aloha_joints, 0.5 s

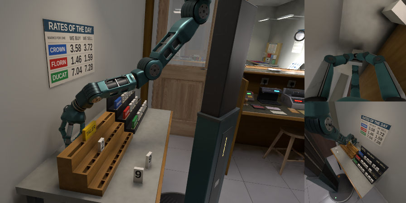R joints -74 36 42 -40 -47 -103, 280 535 63, 0 23 -97, -93 -35 -9, 13, tips 0 -13 151, 11 6 150, -15 9 152. Torso joints 844. Base. Camera -436 857 503, 62 -72 -31, -74 -67 7
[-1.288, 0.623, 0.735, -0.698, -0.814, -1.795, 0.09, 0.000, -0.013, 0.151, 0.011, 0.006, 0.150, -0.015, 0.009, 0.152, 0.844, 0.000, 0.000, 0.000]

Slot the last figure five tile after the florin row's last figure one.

[-1.147, 0.441, 1.320, -0.547, -1.186, -1.977, 0.00, 0.000, -0.010, 0.149, 0.004, 0.003, 0.147, -0.005, 0.003, 0.147, 0.844, 0.000, 0.000, 0.000]
